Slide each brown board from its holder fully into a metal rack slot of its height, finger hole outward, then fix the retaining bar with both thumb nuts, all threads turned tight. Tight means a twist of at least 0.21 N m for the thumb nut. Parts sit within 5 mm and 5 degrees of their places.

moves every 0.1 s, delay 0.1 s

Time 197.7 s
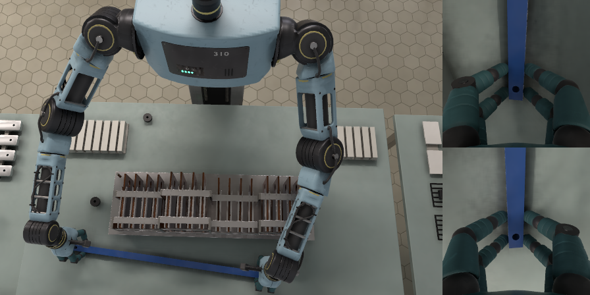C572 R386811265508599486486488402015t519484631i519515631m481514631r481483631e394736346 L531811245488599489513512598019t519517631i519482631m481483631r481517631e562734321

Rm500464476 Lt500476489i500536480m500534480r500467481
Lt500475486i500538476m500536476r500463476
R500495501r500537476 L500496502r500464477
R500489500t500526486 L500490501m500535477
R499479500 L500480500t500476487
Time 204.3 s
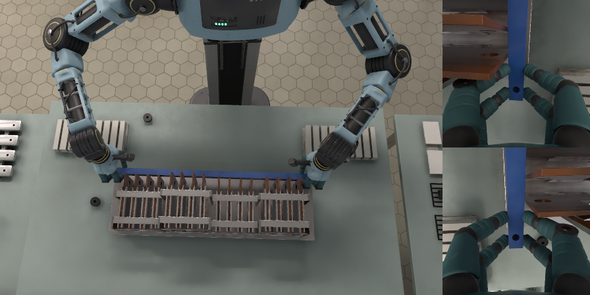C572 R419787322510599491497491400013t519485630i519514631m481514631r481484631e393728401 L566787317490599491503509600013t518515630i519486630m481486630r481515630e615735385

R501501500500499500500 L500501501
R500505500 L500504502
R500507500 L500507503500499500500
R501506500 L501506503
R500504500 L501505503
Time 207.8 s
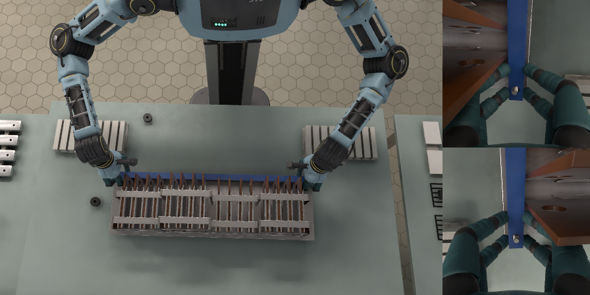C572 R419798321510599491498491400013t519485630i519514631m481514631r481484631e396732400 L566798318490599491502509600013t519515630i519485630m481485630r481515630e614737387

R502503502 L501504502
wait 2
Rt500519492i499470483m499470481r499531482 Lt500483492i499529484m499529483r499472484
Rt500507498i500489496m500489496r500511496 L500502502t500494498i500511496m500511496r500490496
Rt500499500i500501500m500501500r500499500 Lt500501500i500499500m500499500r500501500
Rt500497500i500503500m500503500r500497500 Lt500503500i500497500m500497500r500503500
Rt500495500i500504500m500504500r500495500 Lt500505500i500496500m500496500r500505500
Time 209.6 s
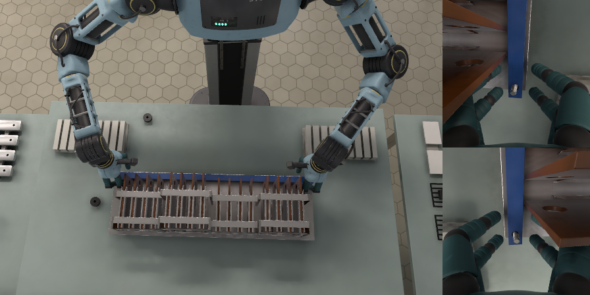C572 R419794321510599491498491400037t519473631i519527631m481527631r481473631e395731401 L566795318490599491502509600037t519526631i519473631m481473631r481526631e615736387

R495463522 L507472523
R494465531500499500500 L507481535500501500500
R499467525501496501500 L497488541501504500500
R506468510502493502500 L481488541501507499500
R516466485503489503500e508509474 L460483538501511498500
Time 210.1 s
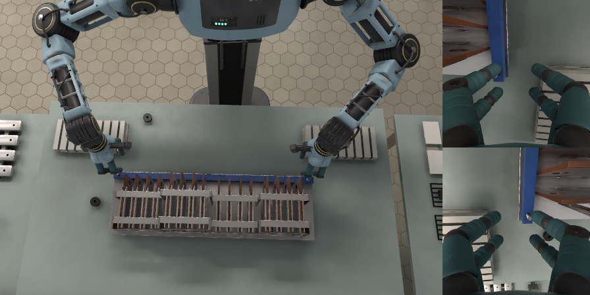C572 R418780329509599491501491400037t519473631i519527631m481527631r481473631e388719406 L565786331490599491505510599037t519526631i519473631m481473631r481526631e621733393

R524462464503485504500e521524452 L443478535501515498500
R530457449503482505500 L432477534502517497500
R533454442503480505500 L427478534502518497500
R534452441503480505500e537497423 L427476537501518497500
R533454445502481505500e534480429 L427474541501519498500e451505458
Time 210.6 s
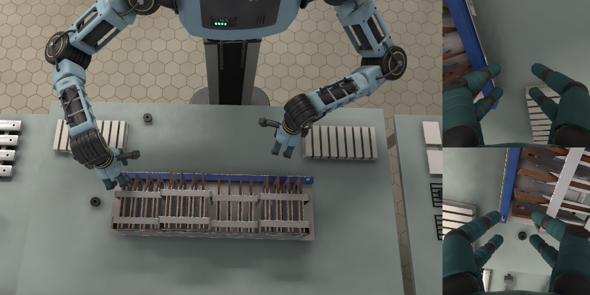C572 R429765311505600498525497403037t519473631i519527631m481527631r481473631e400726382 L539778344493600494528507596037t519526631i519473631m481473631r481526631e609739384

R526463457501486505500e525474446 L427472542501519498500e450488448
R518473471500490504500e519479464 L426471541501519498500e445472441
R509484484 L426470540501519497500e437460440
L426469540502519497500e430449445
L426470539502518497500e423445456
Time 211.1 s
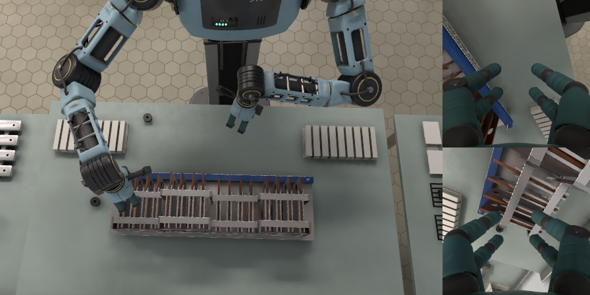C572 R436754298500600500538500408037t519473631i519527631m481527631r481473631e408719367 L509766360496600497552505585037t519527631i519473631m481473631r481526631e585729361

L427471538502518497500e420444469
L431473535501517498500e423454484
L438475531501516498500e428461496
L451480524501512499500e446467501
L465486517501509500500e461476504
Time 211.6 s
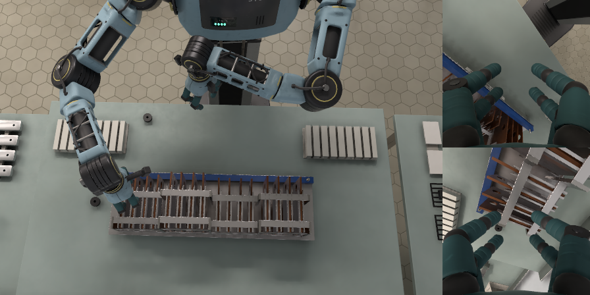C572 R436754298500600500538500408037t519473631i519527631m481527631r481473631e408719367 L482756373501600498571501571037t519526631i519473631m481473631r481526631e555710354

R502499501 L480492510
hold
hold
hold
hold
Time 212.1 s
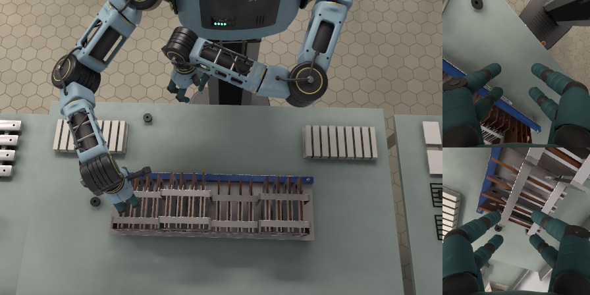C572 R436754298500600500538500408037t519473631i519527631m481527631r481473631e408719367 L476754375500600499574501568037t519526631i519473631m481473631r481526631e550707354

L500499502
B500497499
B501488496
B502475492
B503464488
B504456486
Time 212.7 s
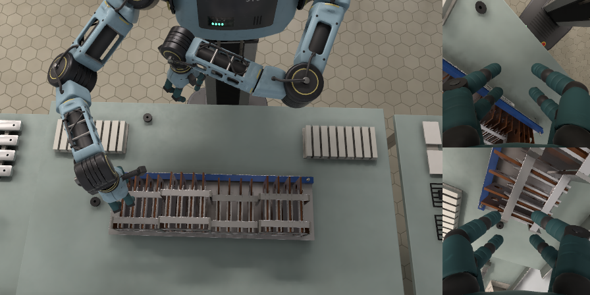C572 R428754299499600500537500407037t519473631i519527631m481527631r481473631e397719368 L470753375499600499575501567037t519527631i519473631m481473631r481526631e538707352

B504452485
B504453485
B504459486
B503467489
B502478493
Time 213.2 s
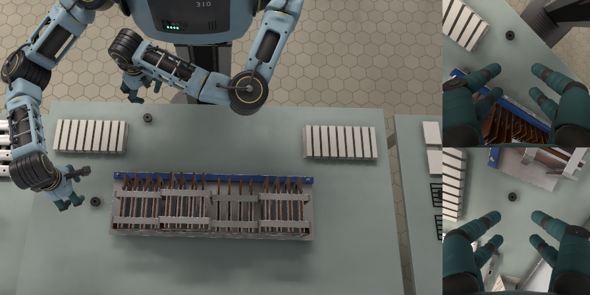C572 R394755300501600500532500405037t519473631i519527631m481527631r481473631e370719371 L440754374500600499578501562037t519526631i519473631m481473631r481526631e511707348

hold
hold
hold
hold
hold
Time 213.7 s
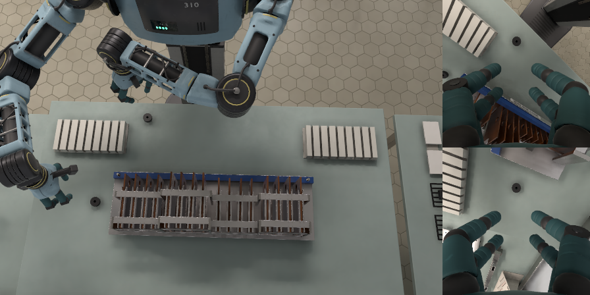C572 R392754301500600500531500405037t519473631i519527631m481527631r481473631e368719372 L438753374499600499579501562037t519527631i519473631m481473631r481526631e508707348

hold
hold
hold
hold
hold
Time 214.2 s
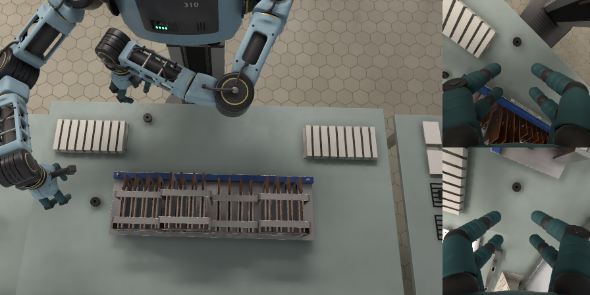C572 R391754301500600500531500405037t519473631i519527631m481527631r481473631e368719372 L437754374500600499579501562037t519527631i519473631m481473631r481526631e508707348

hold
hold
R500506501t500494500i500506500m500506500r500494500 L501507501t500506500i500494500m500494500r500506500
R501515501 L502517501
R501534501i500505500 L502535500
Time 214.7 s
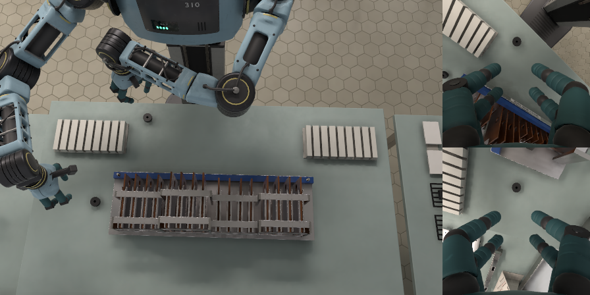C572 R391755301500600500531500405042t519471631i519529631m481529631r481471631e368720372 L437755374500600499579501562042t519529631i519471631m481471631r481528631e508708348

R501552501 L501552500i500498500
R500568501 L501566501500500500500
R500575500 L501574502
R501575501 L502575501
R502569502 L502571500500500500500
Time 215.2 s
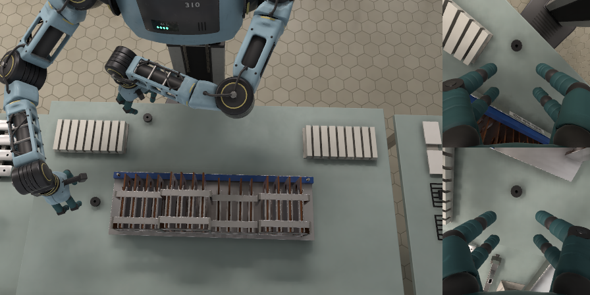C572 R390779300500600501531500405048t519468631i519532631m481532631r481468631e371728374 L437778374500600499579500562048t519532631i519468631m481468631r481532631e509718351

R502554503 L502556499e499520510
R502538502 L502540500e498513507
R501521502 L501522500
hold
hold
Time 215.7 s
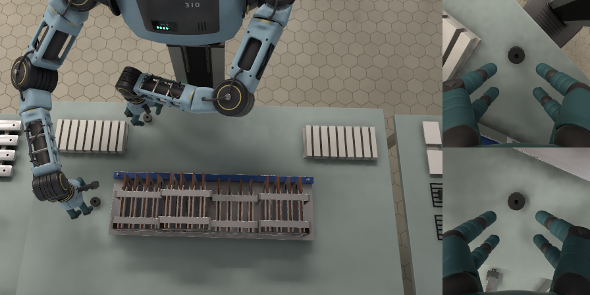C572 R391797300500600500531500405048t519468631i519532631m481532631r481468631e374732375 L437797374501600500579500562048t519532631i519468631m481468631r481532631e508724354

L501501501
hold
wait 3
L502500501
hold
hold
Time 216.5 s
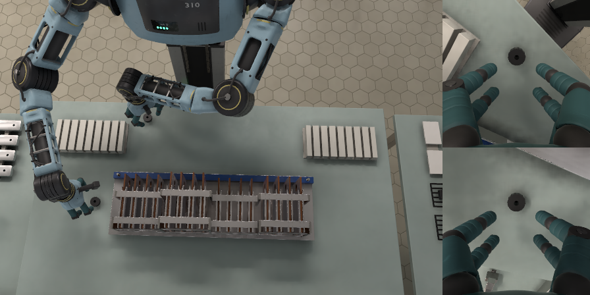C572 R391798301500600500531500405048t519468631i519532631m481532631r481468631e374732375 L437798374500600500579500562048t519532631i519468631m481468631r481532631e508724354

hold
R502505501 L501506501
R502511502 L501514501
R503518502 L502521501
R503522502 L502525501
R503524502 L502526501499500501500
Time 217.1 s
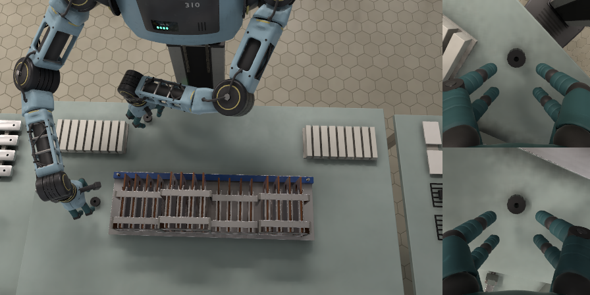C572 R391802301500600500531500405048t519468631i519532631m481532631r481468631e376734375 L437802374501600500578500562048t519532631i519468631m481468631r481532631e508727355

R503523501499499500500 L502524501
R502520501 L502521501
R501517501 L502517502
R500511501 L501511502
hold
